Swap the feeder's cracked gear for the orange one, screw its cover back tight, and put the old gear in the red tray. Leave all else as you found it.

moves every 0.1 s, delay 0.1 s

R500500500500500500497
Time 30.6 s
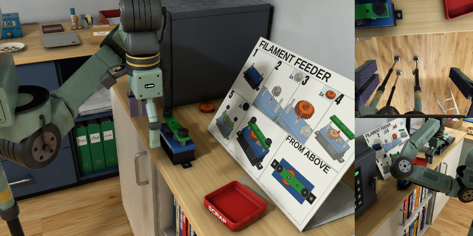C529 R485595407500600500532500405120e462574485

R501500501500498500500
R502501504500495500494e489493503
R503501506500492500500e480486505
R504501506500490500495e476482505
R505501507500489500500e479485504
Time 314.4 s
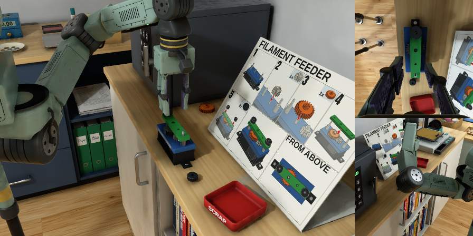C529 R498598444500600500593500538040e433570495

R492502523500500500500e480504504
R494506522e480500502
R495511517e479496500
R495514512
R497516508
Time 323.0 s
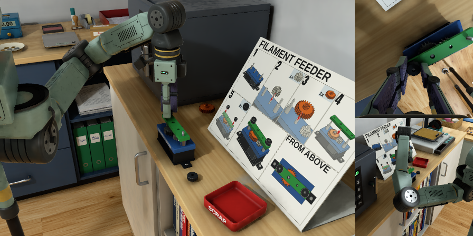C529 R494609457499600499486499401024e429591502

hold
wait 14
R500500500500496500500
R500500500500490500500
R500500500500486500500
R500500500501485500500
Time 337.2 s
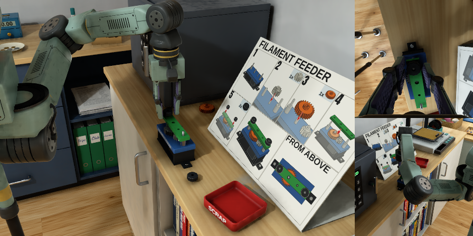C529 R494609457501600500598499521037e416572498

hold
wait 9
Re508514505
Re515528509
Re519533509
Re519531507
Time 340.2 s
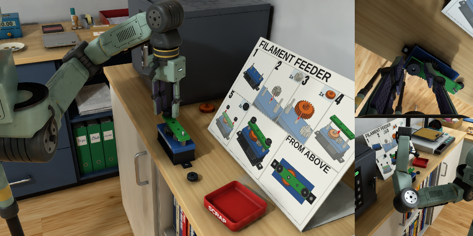C529 R494609457501600499578499438038e428592502

R500500500500507500500
hold
hold
hold
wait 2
R500500500500499500462
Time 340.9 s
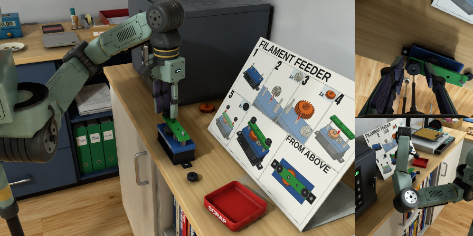C529 R494609457501600499567499426038e428592502

hold
R500500500500500500500
hold
hold
hold
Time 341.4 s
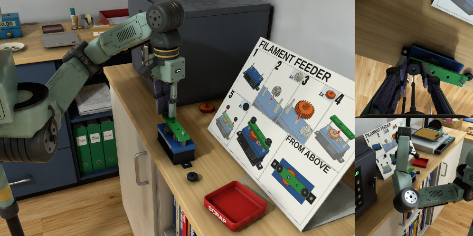C529 R494609457501600499567499426024e428592502

hold
hold
hold
hold
hold
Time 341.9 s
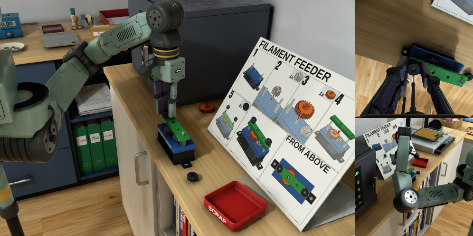C529 R494609457501600499567498426024e428592502

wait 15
R500500500500493500500
R500500500500481500500
R500500500500472500500
R500500500500469500500
R500500500500469500500
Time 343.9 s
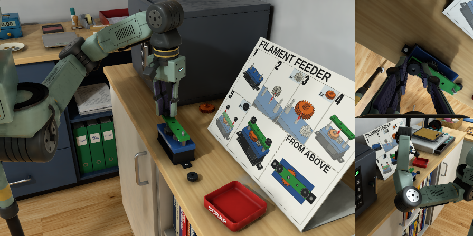C529 R494609457501600499587499450024e426589502

R500500500500470500500
R500500500500469500500
R500500500500469500500
R500500500500468500500
R500500500500469501500
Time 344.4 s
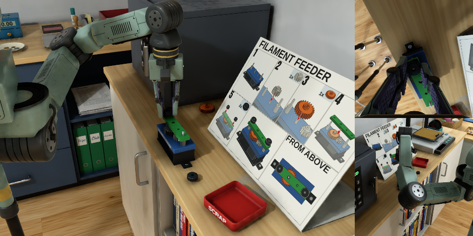C529 R494609457502600500600499506024e421581501

R500500500500470501500
R500500500500469500500
R500500500500476501500
R500500500500489501500
hold
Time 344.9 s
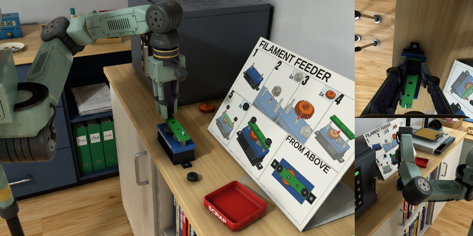C529 R494609457501600501585499553024e417573498

hold
R500500500500500500500
hold
R500499500
hold
R500500500
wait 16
R500500500500500500514
hold
hold
hold
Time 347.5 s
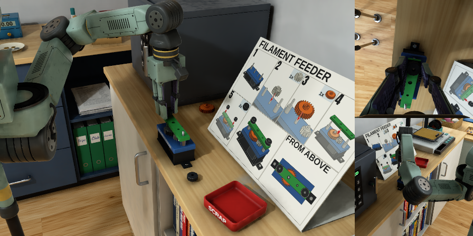C529 R494609457501600501584498554030e417572498

hold
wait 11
R500500500499500501500
hold
hold
R500500500500500501500
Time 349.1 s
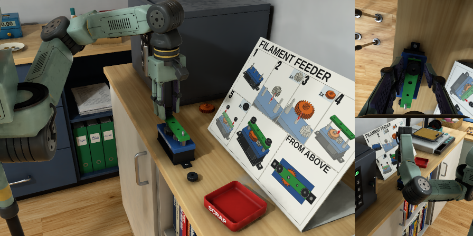C529 R494609457500600500584500554038e417573498

hold
hold
R500500500500507500500
R500500500500519500500
R500500500500528500500
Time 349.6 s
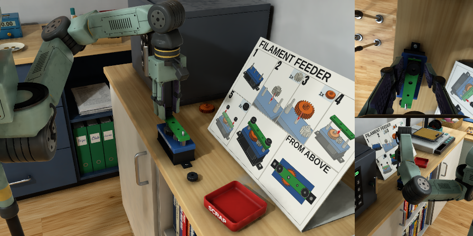C529 R494609457500600500586501550038e418573498

R500500500500531500500
R500500500500531500500
R500500500500530500500
R500501500500531500500
R500501500500531500500
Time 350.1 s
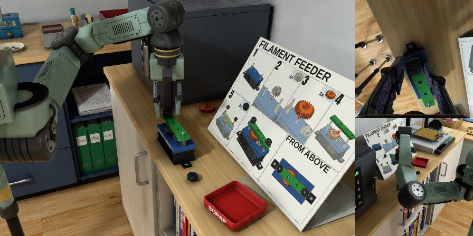C529 R494609457500600500600500497038e422581501

R500500500500531500500
R500500500500530500500
R500500500500530500500
R500500499500531500500
R500500499500531500500
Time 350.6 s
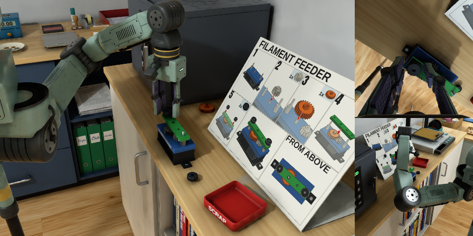C529 R494609457500600500582500443038e427590502

R499500500500530500500
R499500501500531500500
R500500501500530500500
R501500500500531500500
R501500500500531500500
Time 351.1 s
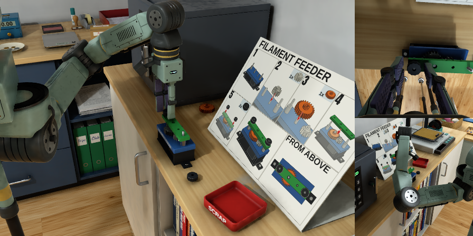C529 R494609457500600500537500407038e428591502

R500500500500524500500
R500500500500511500500
R500500499500503500500
hold
R499500500
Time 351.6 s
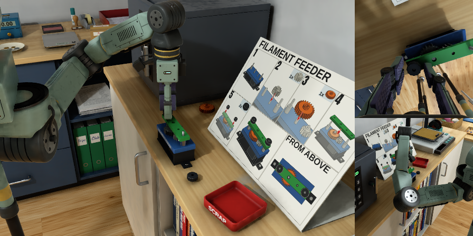C529 R494609457500600500504500400038e428591502

hold
hold
hold
R500500500500500500462
hold
hold
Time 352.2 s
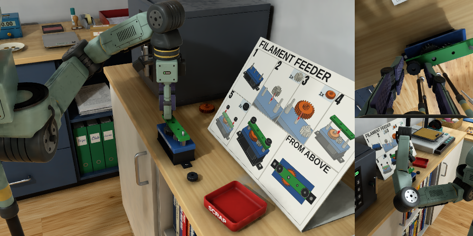C529 R494609457500600500504500400036e428591502

hold
hold
hold
hold
hold
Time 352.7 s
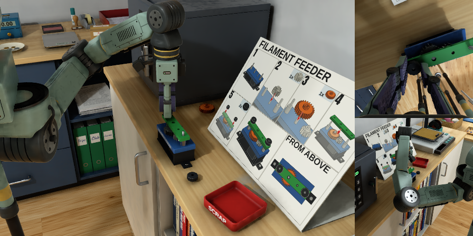C529 R494609457500600500504500400024e428591502

hold
hold
hold
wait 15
R500500500500492500500
R500500500500477500500
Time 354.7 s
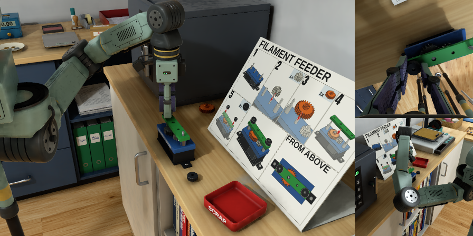C529 R494609457500600500506500400024e428591502

R501500500500467500500
R501500500500463500500
R501500500500462500500
R500500500500462500500
R500500500500463500500
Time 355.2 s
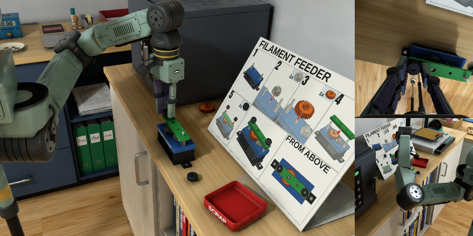C529 R494609457500600500564500423024e424584501

R500500500500464500500
R500500500500464500500
R500500500500463501500
R500500500500462501500
R500500500500463501500
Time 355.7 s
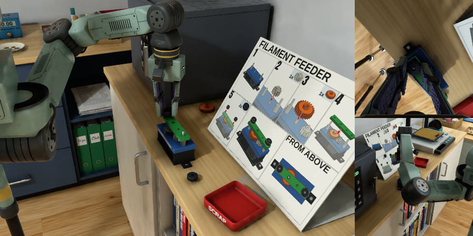C529 R494609457500600499598500482024e418574499

R500500500500464501500
R500500500500500500500
hold
hold
hold
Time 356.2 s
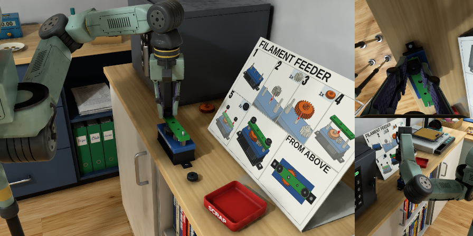C529 R494609457500600500600500503024e416571497

hold
R500500500500500500515
R500500500500500500514
hold
hold
hold
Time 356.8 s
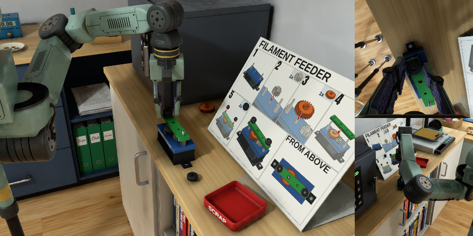C529 R494609457500600499600500502037e416571497

hold
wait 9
Re507514505
Re515528509
Re518532509
Re519531508
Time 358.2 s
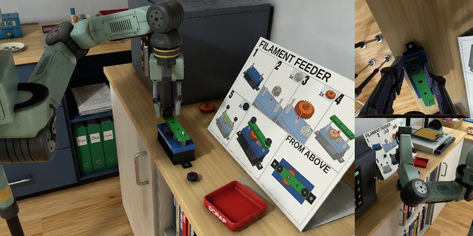C529 R494609457500600499600500502038e419576499

Re517526505
hold
hold
hold
hold
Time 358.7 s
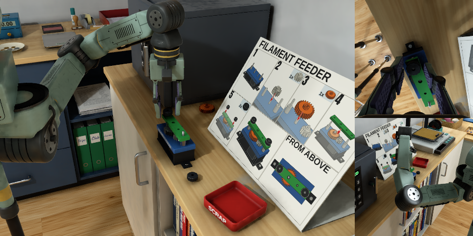C529 R494609457500600499600500502038e425587501

hold
R500500500500505500500
R500500500500515500500
R500500500500522500500
R500500500500523500500
R500500500500523500500
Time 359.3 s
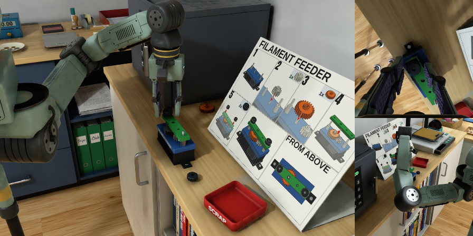C529 R494609457500600499599500483038e427589502

R500500500500523500500
R500500501500524500500
R500500501500524500500
R500500500500523500500
R500500500500523500500
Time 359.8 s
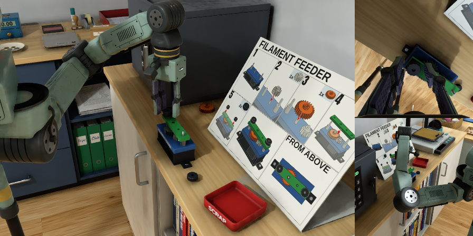C529 R494609457500600499582499443038e428591502

R500500500500523500500
R499500500500524500500
R499500500500518500500
R500500500500509500500
hold
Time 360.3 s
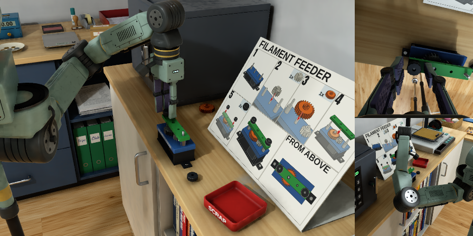C529 R494609457500600499552499415038e428591502

hold
hold
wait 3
R500500500500500500462
hold
hold
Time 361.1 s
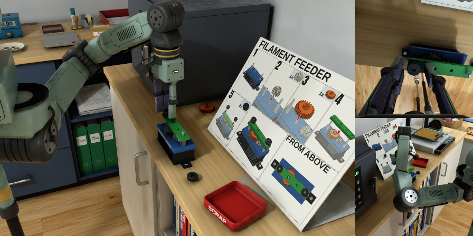C529 R494609457500600499550499414036e428591502

hold
hold
R500500500
hold
hold
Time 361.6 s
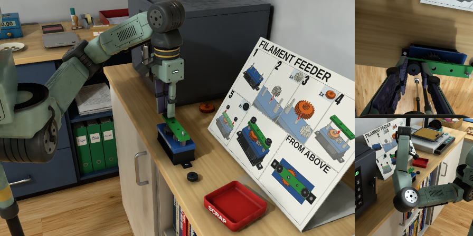C529 R494609457500600499550499413024e428591502

hold
hold
hold
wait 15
R500500500500492500500
R500500500500477500500
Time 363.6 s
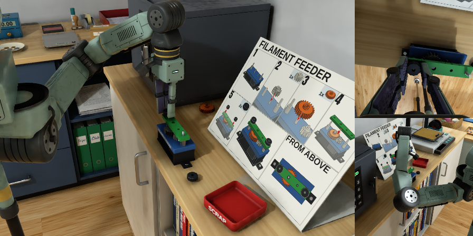C529 R494609457500600499550499413024e428591502

R500500500500467500500
R500500500500465500500
R500500500500464500500
R500500500500465500500
R500500500500465500500
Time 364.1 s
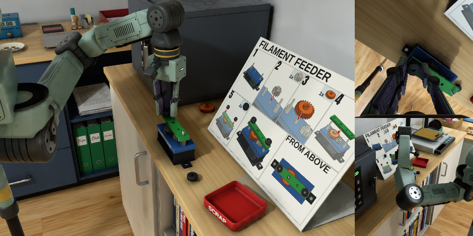C529 R494609457500600499588499453024e423584501

R500500500500465500500
R500500500500465500500
R500500500500464500500
R500500500500464501500
R500500500500464501500
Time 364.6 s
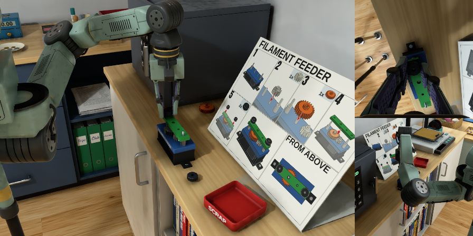C529 R494609457501600500599499517024e418575499

R500500500500472501500
R500500500500486501500
hold
hold
R500500500500500500500
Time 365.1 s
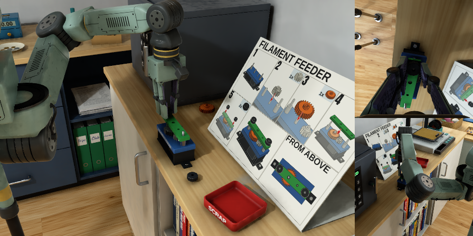C529 R494609457501600500584499554024e415569496

hold
hold
R500499500
R501499500
R500500500
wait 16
R500500500500500500515
R500500500500500500514
hold
hold
hold
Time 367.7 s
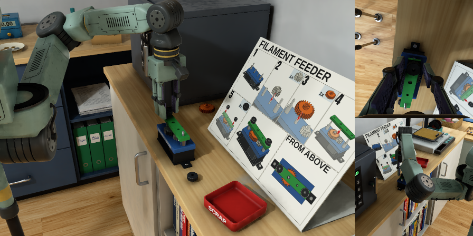C529 R494609457501600500584500554037e415569497

hold
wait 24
Re504507503
Re510519508
Re515528510
Re518531509
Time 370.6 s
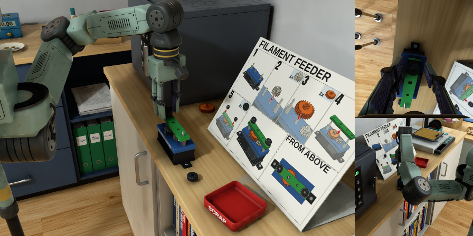C529 R494609457501600500584499554038e417573498

Re519531507
Re514522504
hold
hold
hold
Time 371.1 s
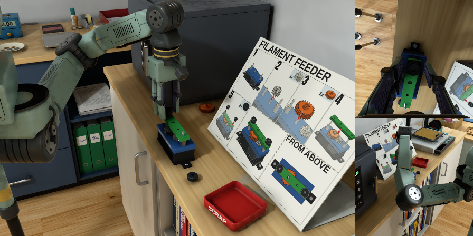C529 R494609457501600500584499554038e424585501

hold
R500500500500506500500
R500500500500518500500
R500500500500527500500
R500500500500531500500
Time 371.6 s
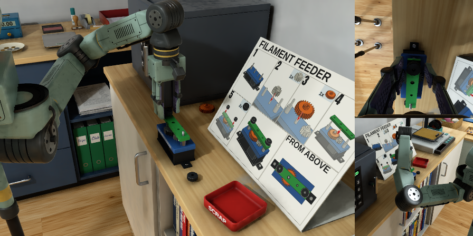C529 R494609457501600500592499538038e425587501

R500500499500531500500
R500500499500531500500
R500500500500530500500
R500500500500530500500
R500501500500531500500
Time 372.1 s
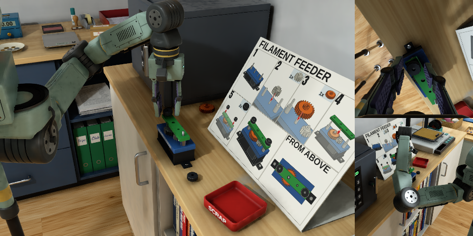C529 R494609457501600499598499481038e428591502

R500501500500531500500
R500500500500531500500
R500499500500531500500
R500500500500530500500
R499500500500531500500
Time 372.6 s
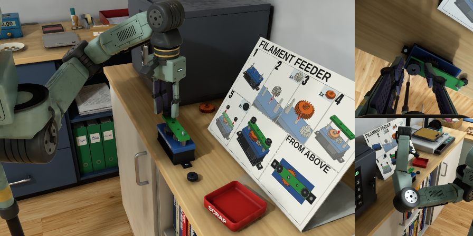C529 R494609457500600499572499431038e428591502

R499500500500531500500
R500500500500531500500
R501500500500531500500
R500500500500531500500
R500500500500525500500
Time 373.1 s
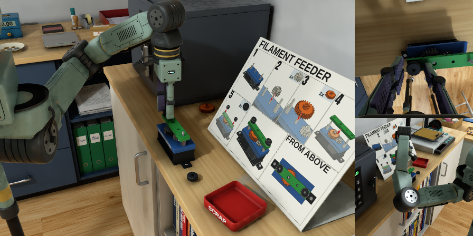C529 R494609457500600499522499402038e428591502

R500500501500513500500
hold
R500500500
hold
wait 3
R500500500500500500462
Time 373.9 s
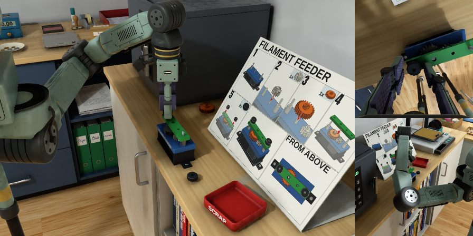C529 R494609457499600499504499400038e428591502

hold
hold
hold
R500500500
hold
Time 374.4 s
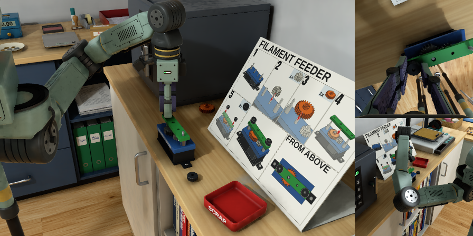C529 R494609457499600499504499400024e428591502

hold
hold
hold
hold
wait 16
R500500500500493500500
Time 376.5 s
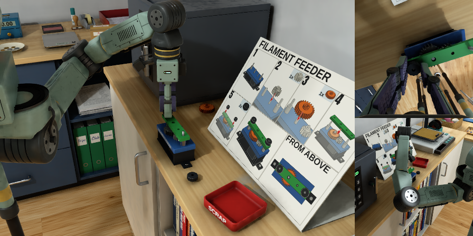C529 R494609457499600499504499400024e428591502

R500500500500478500500
R500500500500467500500
R500500500500463500500
R500500500500463500500
R500500500500463500500
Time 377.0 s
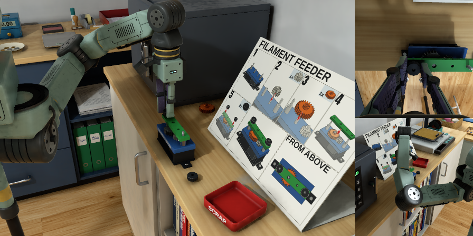C529 R494609457500600499545499411024e425586501

R500500500500462500500
R500500500500463500500
R500500500500464500500
R500500500500463500500
R500500500500462500500
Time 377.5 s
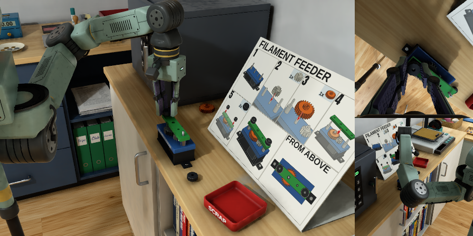C529 R494609457501600499592499460024e419576499

R500500500500463501500
R500500500500463501500
R500500500500500500500
hold
hold
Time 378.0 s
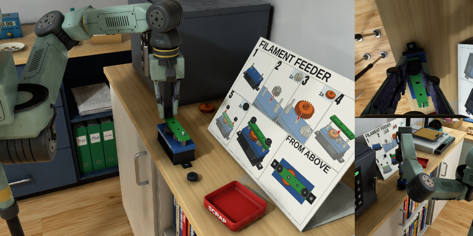C529 R494609457501600499600499509024e415570497

hold
hold
R500500500500500500514
hold
hold
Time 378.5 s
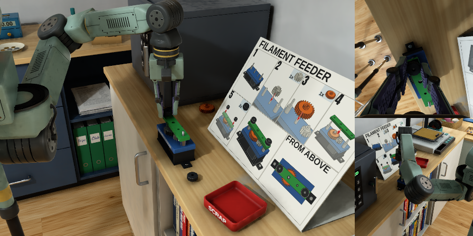C529 R494609457501600499600499502026e416571497

hold
hold
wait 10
Re508514505
Re515527510
Re518532510
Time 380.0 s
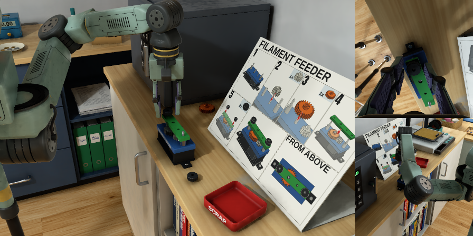C529 R494609457501600499600499502038e417573498

Re519531508
Re518527505
hold
hold
hold
